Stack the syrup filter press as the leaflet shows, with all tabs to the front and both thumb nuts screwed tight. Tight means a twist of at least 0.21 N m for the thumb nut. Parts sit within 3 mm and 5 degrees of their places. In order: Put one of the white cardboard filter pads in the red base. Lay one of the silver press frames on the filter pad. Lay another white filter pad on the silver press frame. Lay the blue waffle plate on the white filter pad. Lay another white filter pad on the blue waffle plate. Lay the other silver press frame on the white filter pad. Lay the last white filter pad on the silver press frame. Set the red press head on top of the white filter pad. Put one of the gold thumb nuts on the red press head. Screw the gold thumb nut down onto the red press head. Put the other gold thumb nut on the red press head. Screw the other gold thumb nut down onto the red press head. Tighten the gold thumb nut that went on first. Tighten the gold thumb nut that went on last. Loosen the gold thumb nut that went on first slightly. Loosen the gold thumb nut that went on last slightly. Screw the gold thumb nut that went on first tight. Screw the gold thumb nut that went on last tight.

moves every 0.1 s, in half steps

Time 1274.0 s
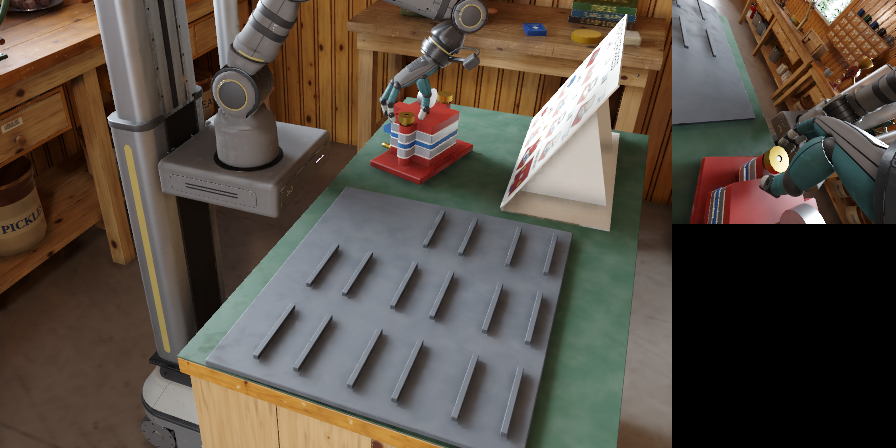C533 R534629546501600501401501488044t513511604i518568605m504568605e484566561

hold
hold
hold
hold
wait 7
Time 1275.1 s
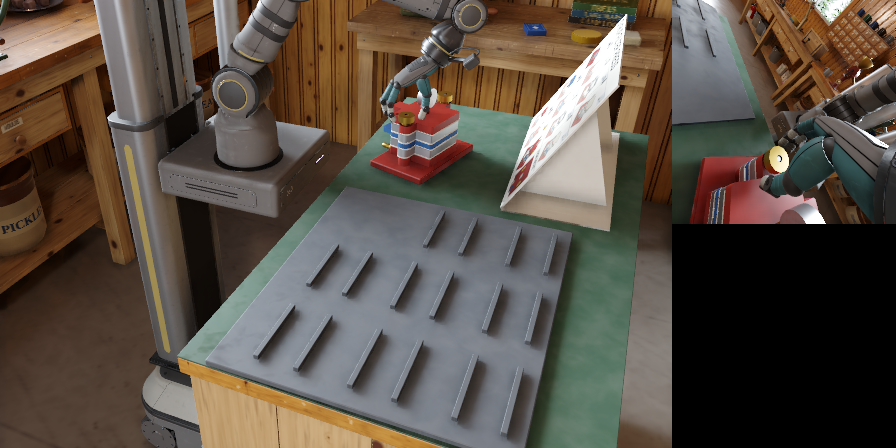C533 R534629546501600501401501488044t513511604i518568605m504568605e484566561

hold
hold
hold
hold
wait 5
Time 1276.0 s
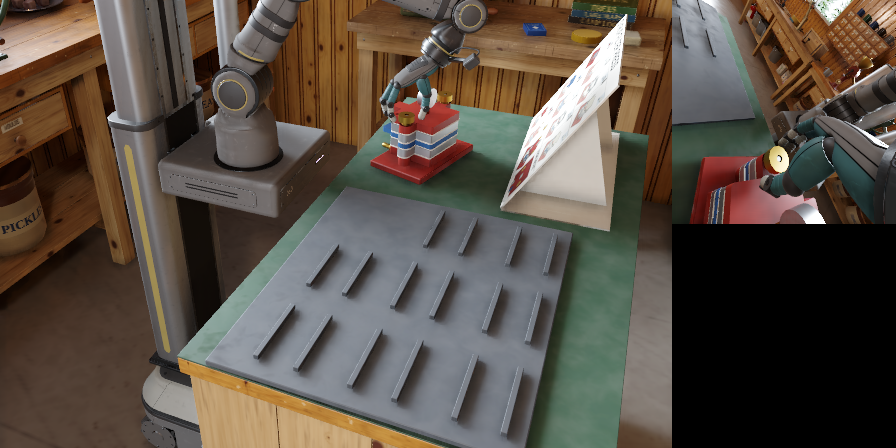C533 R534629546501600501401501488044t513511604i518568605m504568605e484566561

hold
hold
hold
hold
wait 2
